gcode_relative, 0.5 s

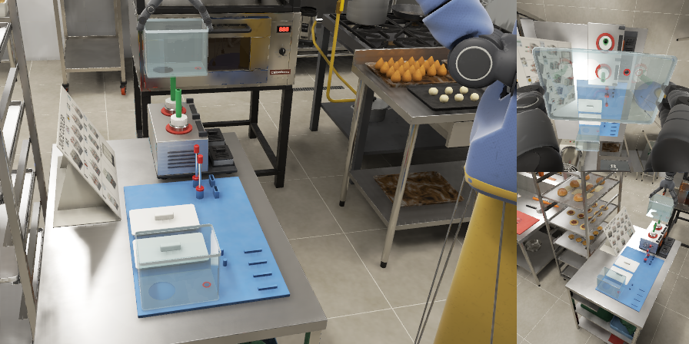R 173 -1126 479, 1 -1 -100, -72 70 -1, 152, tips 0 -105 168, 15 105 168, -15 106 169. Base. Camera 1535 -42 1000, -75 -42 -51, -51 86 6

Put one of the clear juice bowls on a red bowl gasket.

G91 G1 X-82.4 Y-29.9 Z-42.0
